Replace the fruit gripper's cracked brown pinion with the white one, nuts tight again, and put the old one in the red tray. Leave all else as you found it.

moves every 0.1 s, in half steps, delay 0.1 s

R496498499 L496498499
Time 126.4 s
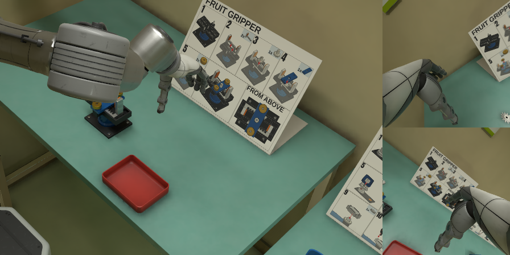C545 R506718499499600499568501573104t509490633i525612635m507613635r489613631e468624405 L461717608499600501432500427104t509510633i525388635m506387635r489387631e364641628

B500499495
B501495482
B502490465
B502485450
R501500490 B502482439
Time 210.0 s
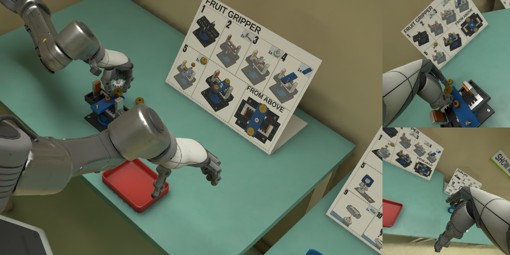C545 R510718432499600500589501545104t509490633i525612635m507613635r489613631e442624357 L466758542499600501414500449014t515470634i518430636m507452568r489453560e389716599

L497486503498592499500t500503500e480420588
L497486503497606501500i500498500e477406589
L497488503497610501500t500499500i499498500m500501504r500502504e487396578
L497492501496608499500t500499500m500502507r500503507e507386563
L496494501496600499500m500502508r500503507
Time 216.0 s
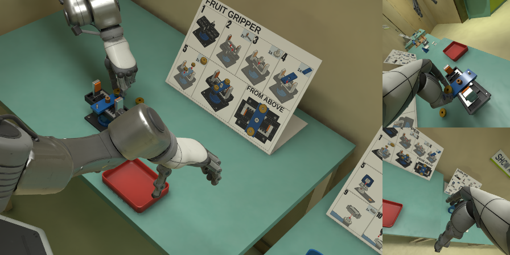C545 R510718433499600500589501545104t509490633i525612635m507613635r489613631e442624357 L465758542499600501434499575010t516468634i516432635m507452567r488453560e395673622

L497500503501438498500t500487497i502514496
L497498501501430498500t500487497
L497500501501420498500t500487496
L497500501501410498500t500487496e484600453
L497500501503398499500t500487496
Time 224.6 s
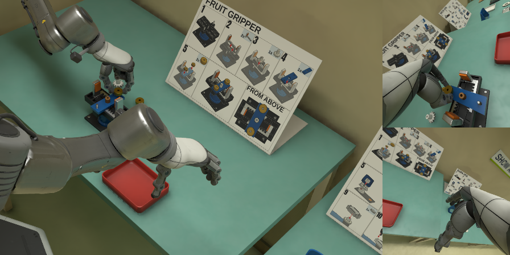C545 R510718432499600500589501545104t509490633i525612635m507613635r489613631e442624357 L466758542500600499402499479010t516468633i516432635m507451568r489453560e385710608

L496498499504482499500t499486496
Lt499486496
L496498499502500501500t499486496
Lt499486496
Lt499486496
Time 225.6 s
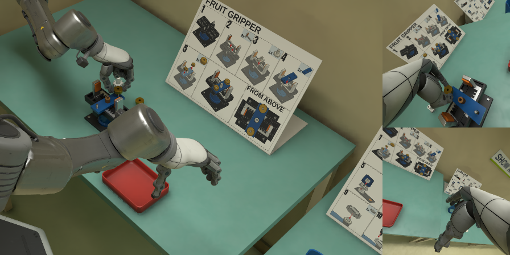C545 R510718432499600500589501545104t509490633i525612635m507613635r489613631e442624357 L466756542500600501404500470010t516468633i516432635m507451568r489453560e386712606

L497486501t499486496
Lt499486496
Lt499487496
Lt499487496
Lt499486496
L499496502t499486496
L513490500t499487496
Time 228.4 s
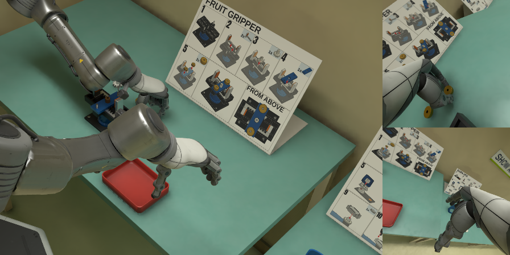C545 R510718432499600500589501545104t509490633i525612635m507613635r489613631e442624357 L491780541499600501404500470013t515470634i517431635m507451568r489453560e398716591

L497494501t500503500i501497500
L495476503t499507500i500493500m500501504r500501503
L494454504t499509500i500489500m500501506r500503506
L494434504t498511500i499488500m499500506r500503507e510472520
L491422503500498500500t498511500i499488500m499500507r500502507e514466523
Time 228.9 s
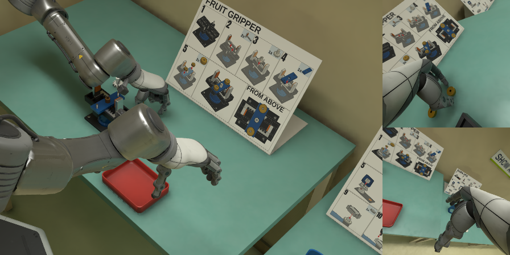C545 R510718433499600500589501545104t509490633i525612635m507613635r489613631e442624357 L491773541500600501405500470025t514478634i517422635m507453572r489455564e399713594

L488414498500496500500t498511500i499488500m499500506r500501505e515468518
L485414493500494500500t498511500i500488500m500501505e517474512
L477418493500488500500t498511500i500489500r500500502e515480505
L465428493502482501500t498511500i500489500e513488500
L447450489502474501500t498511500i500489500e503506490
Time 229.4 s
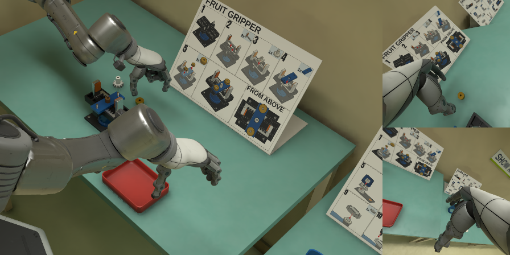C545 R510718432499600500589501545104t509490633i525612635m507613635r489613631e442624357 L487751540501600501407501464051t511495634i516403635m507453580r489457571e401707598

L432474484499466502500t498511500i500489500e495526477
L425498484499462502500t499509499i501491499e489540469
L423516484502460501500e485548462
L424530482502460501500e480552458
L428538483501462503500i500497499e486532470
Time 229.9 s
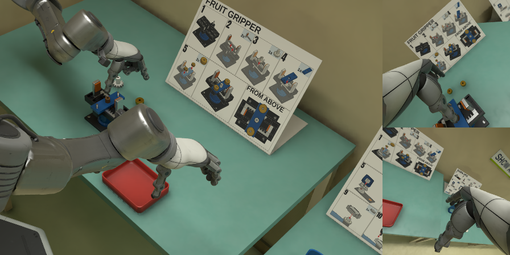C545 R510718432499600500589501545104t509490633i525612635m507613635r489613631e442624357 L470749536501600501423502436071t509509633i517391635m507453580r489457571e397717591

L447548489501474503500e490518484
L472552497501486503500e489514490
L487544500501494503500e490514493
L494528500e495508496
L496516501
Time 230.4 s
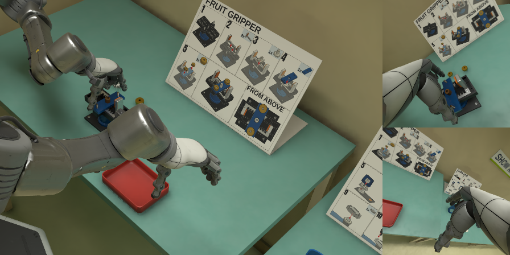C545 R510718432499600500589501545104t509490633i525612635m507613635r489613631e442624357 L461760535500600502435501424072t509510633i517390635m507453580r489457571e394721588

hold
L497500501
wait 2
Lt501496501i500501501
Lt501493501i499504501
Lt501493501
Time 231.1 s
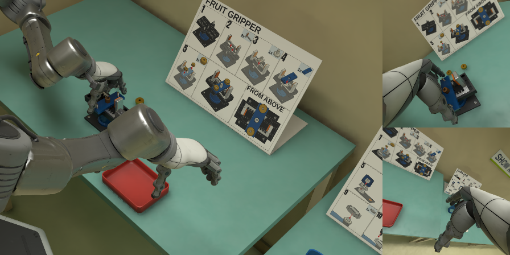C545 R510718432499600500589501545104t509490633i525612635m507613635r489613631e442624357 L461762535500600502435501424070t509508633i517391635m507453580r489457571e394722588

Li500505500
L497500503t500501500
Lt500499500i500501500
Lt500492501i500503501m500500498r500500498
Lt501489502i500506502m500500496r500500497
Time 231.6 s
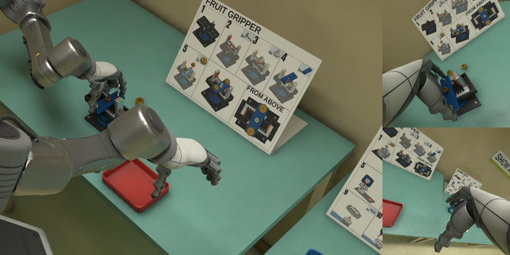C545 R510718432499600500589501545104t509490633i525612635m507613635r489613631e442624357 L461762535500600502435501424065t510505634i516394635m507453580r489457571e393722589

Lt500491501r500500497
L498496499t500490501i500508501m500500497r500500497
L498488499t500491501m500500497r500500497
L498480499t500491501m500500497r500500497
L497476501t500491501m500500497r500499497
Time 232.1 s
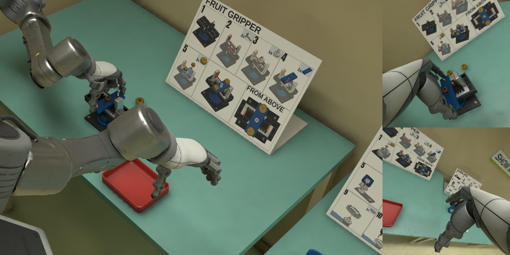C545 R510718432499600500589501545104t509490633i525612635m507613635r489613631e442624357 L461761535500600502435501424062t510502634i516395636m507453574r489457566e394721588

L497476501t500491501m500500497r500499497e511488504
L497476501e521474513
L497476501t500491501i500508502m500500497r500499497e529462520
Le522470516
L497494501
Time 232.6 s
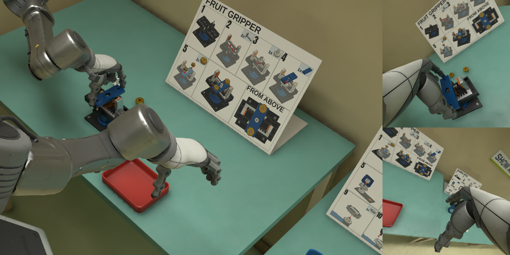C545 R510718432499600500589501545104t509490633i525612635m507613635r489613631e442624357 L461755535500600502435502424062t510502634i516394636m507453570r489455562e398715592

Lt500492501m500499498r500499499
hold
L497494501e505492504
L494480504e527458521
L489462509e542424539
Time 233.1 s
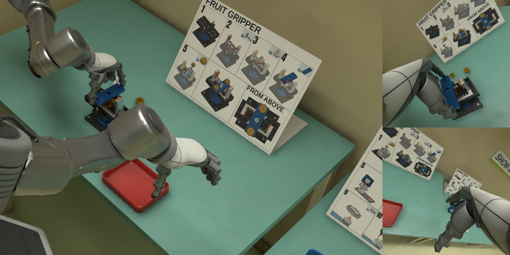C545 R510718432499600500589501545104t509490633i525612635m507613635r489613631e442624357 L460754535500600502435501424063t510502634i516394636m507452568r489454561e401712594

L471452526e531412554
L452452545e506414565
L437474559e486416575
L430502566e474420574
L436538561e458458558
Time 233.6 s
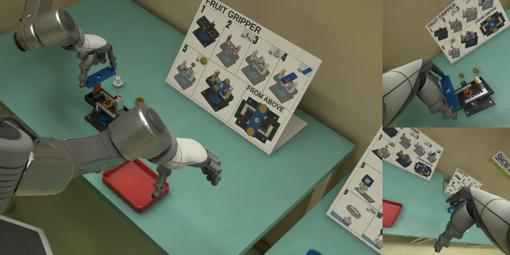C545 R510718433499600500589501545104t509490633i525612635m507613635r489613631e442624357 L450745545501600502435502424063t510502634i516394636m507452568r489454561e401690611

L448564550e450500538
L460586533e454528519
L470596520e463540503
L484590512e475538494
L491578508e482534490
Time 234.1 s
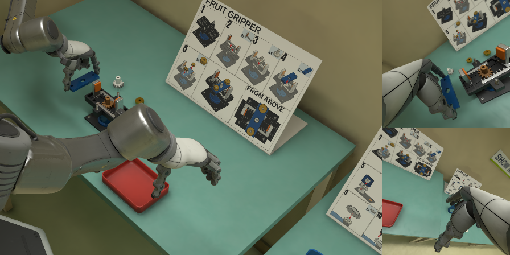C545 R510718432499600500589501545104t509490633i525612635m507613635r489613631e442624357 L439766555500600502435501424063t510502634i516394636m507452568r489454561e390696615

L495558503e489528490
L496542501e483528493
L496526501e485522495
L496518501
hold
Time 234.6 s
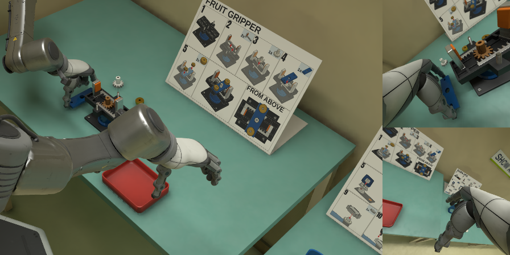C545 R510718432499600500589501545104t509490633i525612635m507613635r489613631e442624357 L438779555499600502435501424063t510502634i516394636m507452568r489454561e387702613

hold
hold
L497500501t500496501i500504501
Lt500499500i500501500
L497500501t500501500i500499500
hold
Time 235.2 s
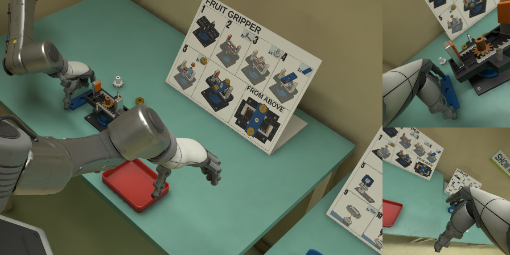C545 R510718432499600500589501545104t509490633i525612635m507613635r489613631e442624357 L439780555500600502435501424064t510503634i516394636m507452568r489454561e387702613

Lt500501500i500499500
L497496501t500501500i500499500
L497480501t499505500i500497499m500500501r500500501
L497462503t499505499i500497499m500501506r500502505
L497458503t499504499i500496499r500503507
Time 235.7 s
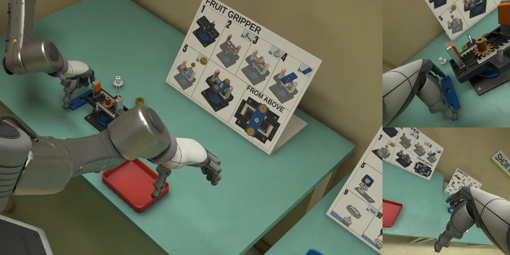C545 R510718432499600500589501545104t509490633i525612635m507613635r489613631e442624357 L438777555500600502435501424069t509507634i516392636m507452568r489454561e387701614

L497466501m500500507r500502507e508482507
L498480499t500501500m500500507r500501505
Lr500500504
Lm500500504
hold
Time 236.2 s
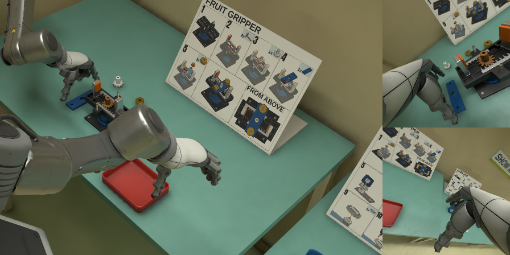C545 R510718432499600500589501545104t509490633i525612635m507613635r489613631e442624357 L438771555500600502435501424073t509510633i516388634m507453579r489457570e388699615

L497498501
Li502500500m500500504
Li505499500m499496523
Li507499500m498472546
Li507499500m500446548
Lm501442530
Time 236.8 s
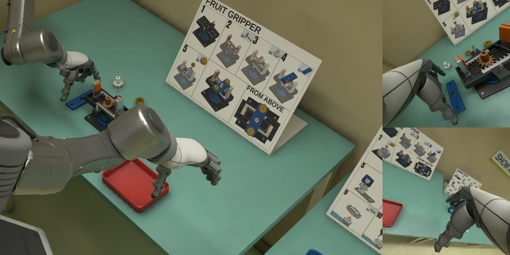C545 R510718432499600500589501545104t509490633i525612635m507613635r489613631e442624357 L439771556500600502435501424080t509510633i522388634m505440617r489457571e388699615

Lm502463508
Lm501482500
hold
hold
L497484501t501497501i500505501m500503500
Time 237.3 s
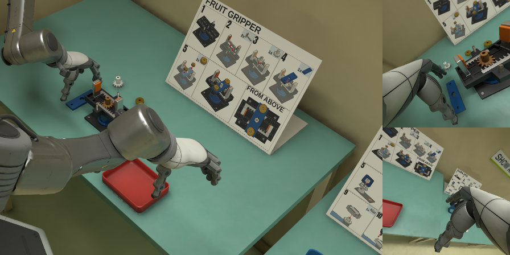C545 R510718432499600500589501545104t509490633i525612635m507613635r489613631e442624357 L439771556500600502435501424104t509510633i525387635m507388635r489457571e388699615

L496468501t501493501i500508501m500507500
L498456499t502490500i500511500m500510500
L501452498t502489500i500510500m500511500e513476506
L503452497t502491500i500510500m500511500e515476505
L506454494t501491500i500510500m500511500e516480503
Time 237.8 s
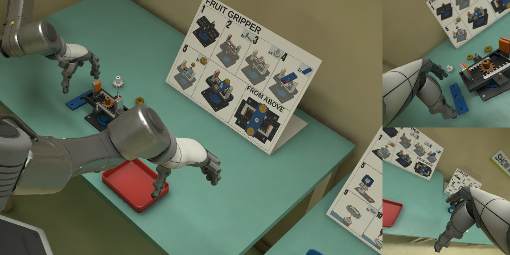C545 R510718433499600500589501545104t509490633i525612635m507613635r489613631e442624357 L439761555500600502435501424082t511498634i525401635m507400635r489457571e389694617

L509452490500502500500t502490500i500511500m500511500e519480500
L513452487t502490500i500511500m500511500e525478495
L516458484t502490500i500511500m500511500e528482492
L519462481t502490500i500511500m500511500
L523470476500502500500t502490500i500510500m500511500
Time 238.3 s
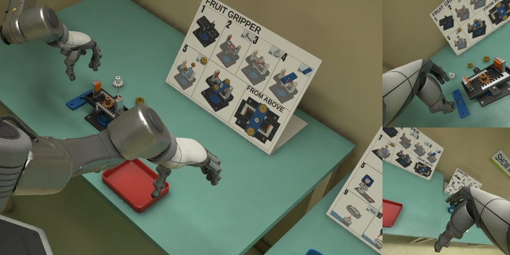C545 R510718432499600500589501545104t509490633i525612635m507613635r489613631e442624357 L443750552500600501434501425050t513483634i525418635m507417635r489457571e396690615

L528476473t501491500i500505500m500505500
L530484472500502500500t500498500i500503500m500504500
L530492472500504500500t500498500e535492476
L531500468m500501500e542482476
L531508468498502499500t500494499i500503499m500502499r500500498e547472473
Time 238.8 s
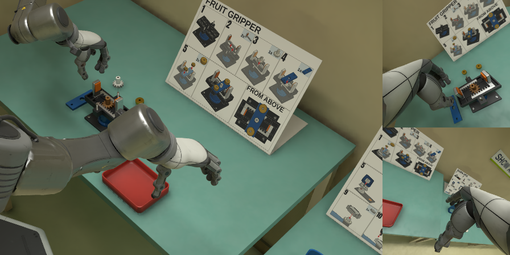C545 R510718432499600500589501545104t509490633i525612635m507613635r489613631e442624357 L451746544500600502432501426033t514475634i525426635m507426635r489457571e405688608

L533512471498502499500t500498500i500501500m500501500r501500500e539482471
L531516474t500498500i500501500e528500471
L526524477500502500500t500495499i500502500m500503500r500500499
L519532481t500500501i500499500m500499500r500500501
L510538489498502499500
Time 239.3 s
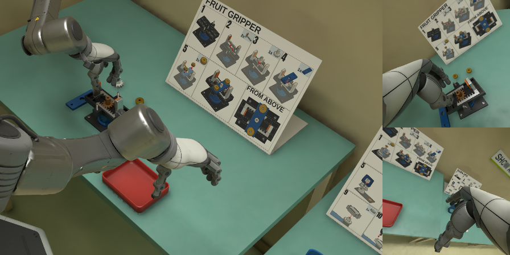C545 R510718432499600500589501545104t509490633i525612635m507613635r489613631e442624357 L459751537499600502431500427025t515470633i525428635m507428635r490457570e413688601

L501540496t499503501r500500501
L496532499
L496522501
L497512501e501500498
hold
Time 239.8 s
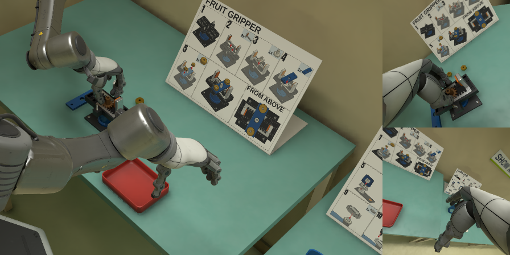C545 R510718433499600500589501545104t509490633i525612635m507613635r489613631e442624357 L460760536499600501431500428030t515472635i525426635m507426635r490457571e412692599

hold
hold
Lt501495499i500503500m501503500
Lt501494499i500504500m501504500
L496498501t501494500i500504500
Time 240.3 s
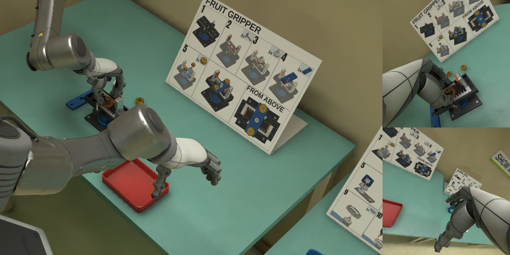C545 R510718433499600500589501545104t509490633i525612635m507613635r489613631e442624357 L460760536499600501431500428024t515469634i525429635m507429635r490457571e412691599

L496498501500502500500i500504500m500504500
Lt500498500i500504500m500504500
L497498501500500500500t501496500i500504500m500504500
Li500505500m500504500
Lt501496500i500505500m500504500
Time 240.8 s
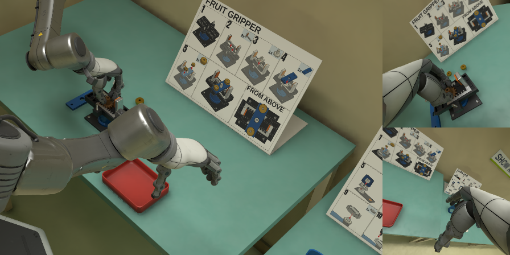C545 R510718432499600500589501545104t509490633i525612635m507613635r489613631e442624357 L460760536499600501431500428014t516464634i525435635m507434635r489457571e412691599

L497500501t500501500i500505500m500504500
L497498501t500502500i500505500m500504500
L497490501i500505500m500504500
L498482499i500505500m500504500
L498478499i500505500m500505500
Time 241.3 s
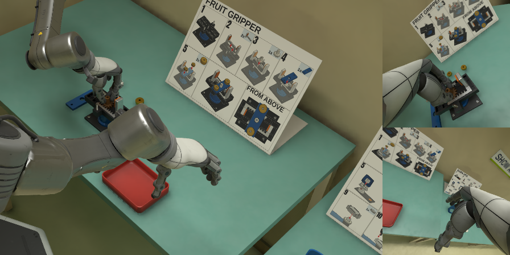C545 R510718433499600500589501545104t509490633i525612635m507613635r489613631e442624357 L460758535499600501430500428009t516466635i526442636m507440635r490457571e412691600

L498474499i500501500m500505500
L499474502t501492498i499503499m499501499
L497478501t502485496i499505498m499502498r500500497
L497486501t502483495i499506497m499504497
Lt501486496i498507497m500506497r500500497
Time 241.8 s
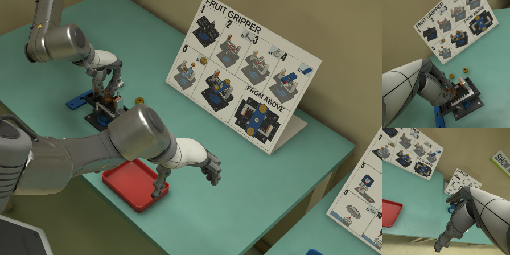C545 R510718432499600500589501545104t509490633i525612635m507613635r489613631e442624357 L460753536499600501430500428005t516463634i526444636m506441635r490457569e412689600

Lt501487496i498508497m500508496r500500497
Lt501487496r500500497
L496496501t501487496r500500497
L496480499t501486496m499508496r500499497
L497460495500504500500t501486496r500499497e512474502
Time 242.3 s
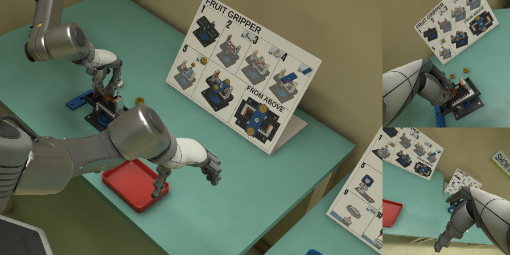C545 R510718433499600500589501545104t509490633i525612635m507613635r489613631e442624357 L460751535499600501431500428004t516463634i526444635m507441635r490456564e413688601

L504440480500516500500t501486496r500499497e521458499
L514432463500530500500t501485496m500509496e530446493
L524452438500548500500t501486496i497508497r500499498e533452483
L530480419500562500500t501485495e533462477
L530508413498568499500t501485495r499498499e528478473
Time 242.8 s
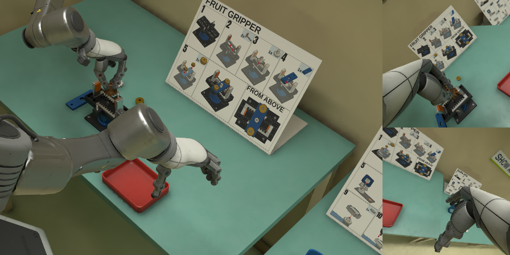C545 R510718432499600500589501545104t509490633i525612635m507613635r489613631e442624357 L465739522499600502411500455004t516463634i526444636m508442635r489455561e420676597

L530526413498570499500t501485495e521492473
L528540414498568499500t501485495e520500471
L529548417498566499500t501485495e519506466
L532552420496566499500t500485495e517508466
L533550423496566499500t500485495e519506462
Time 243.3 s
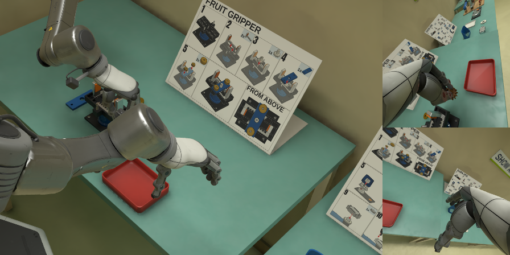C545 R510718433499600500589501545104t509490633i525612635m507613635r489613631e442624357 L473750500499600502401499516004t516463634i526444636m508442635r489453560e427675588

L531548424496564499500t500485495e523502455
L529546423496562499500t500485495
L527542429496556499500t500485495
L524540438496548499500t500485495
L515532459496532499500t500485495m499508496
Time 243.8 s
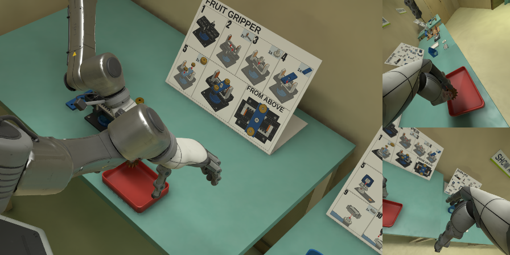C545 R510718432499600500589501545104t509490633i525612635m507613635r489613631e442624357 L481762480500600502423499564004t516463634i526444636m508442635r489453560e434675573

L505524478498516499500t500485495
L498514493t500485495
Lt500485495
L497500501t500485495
Lt500485495
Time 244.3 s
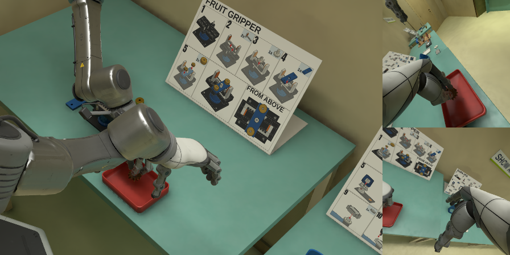C545 R510718433499600500589501545104t509490633i525612635m507613635r489613631e442624357 L482766477500600501428499569004t516463634i526444636m507442635r489453560e434676570

Lt500485495
Lt500485495
Lt500485495
L497504501t500485495
L499508504t500485495
L497510501t500485495
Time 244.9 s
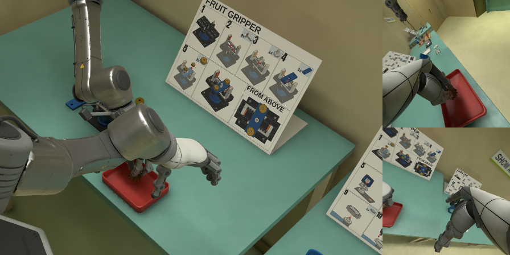C545 R510718432499600500589501545104t509490633i525612635m507613635r489613631e442624357 L482767478500600501428499569004t516463634i526444636m507442635r489453560e434677570

L497508501t500485495
L496508501t500485495
L496510501t500485495
L496510501t500485495
L496508501t500485495
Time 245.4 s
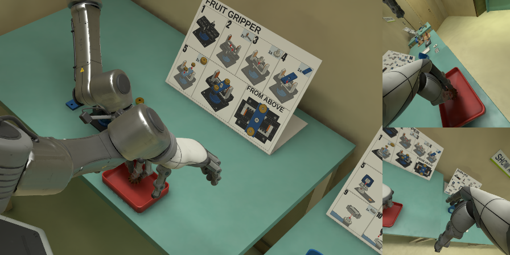C545 R510718432499600500589501545104t509490633i525612635m507613635r489613631e442624357 L482770478500600501428499569004t516463634i526444636m507442635r489453560e433680569

L496508501t500485495
L496508501t499485495i498508497
L497508501t499485495
L497508501t499485495
L497508501t499485495
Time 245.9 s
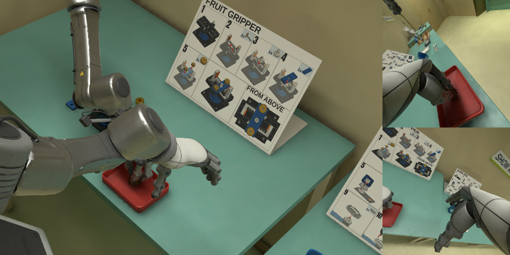C545 R510718432499600500589501545104t509490633i525612635m507613635r489613631e442624357 L482773478500600501428499569004t516463634i526444636m507442635r489453560e433682569

L497508501t499485495e500504494
L496508501t499485495e500504494
L496506501t499485495e500504494
L497498501t499485495i498507497
Lt499485495
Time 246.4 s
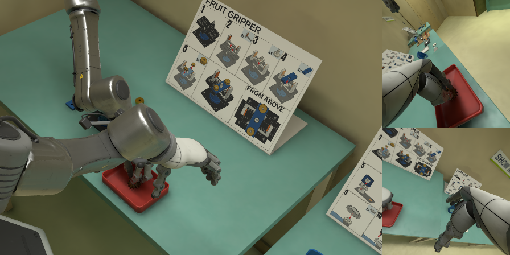C545 R510718433499600500589501545104t509490633i525612635m507613635r489613631e442624357 L482774478500600501428500569004t516463634i526444636m507442635r489453560e432683568

Lt499485495
L497498501t499485495
Lt499485495
Lt499485495
Lt499488497i498506498m499506497
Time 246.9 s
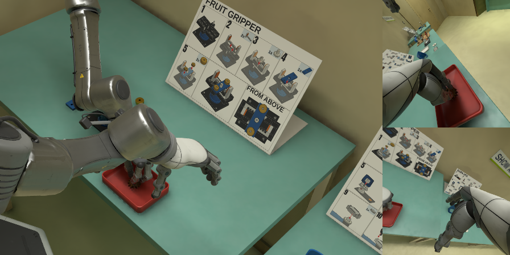C545 R510718432499600500589501545104t509490633i525612635m507613635r489613631e442624357 L482774478500600501428499569004t516463634i526444635m507442635r489453560e432683568

Lt500495499i499502499m500502499
Lt500501500i500499500m500499500
hold
Lt500501500i500499500m500499500
Lm500499500
L496496499t500502500i500497500m500497500
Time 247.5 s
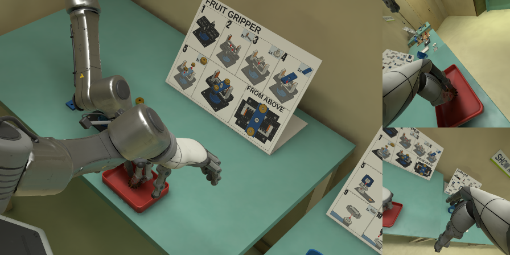C545 R510718432499600500589501545104t509490633i525612635m507613635r489613631e442624357 L482774478500600501428499569008t516465635i526442636m507440635r489453560e432683568

L496478499t499506499i500492499m500491499r500501503
L496458501t499508499i500485499m500487499r501502506
L494434511t499508500i500486500m500489500r501503507
L493416523r500502507
L490414545t500501500r500501505
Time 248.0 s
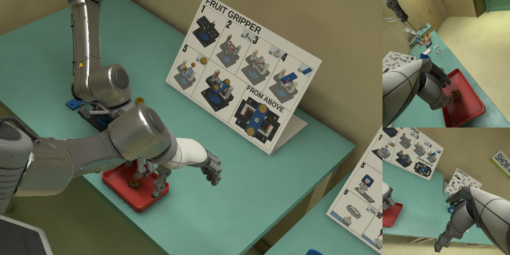C545 R510718432499600500589501545104t509490633i525612635m507613635r489613631e442624357 L481761480501600501428500569032t514474634i526427635m507427635r489456568e434673573

L485424567t500498500e494422559
L483440585e482430570
L480458594e469444576
L480472601e460458578
L477482604e455466576
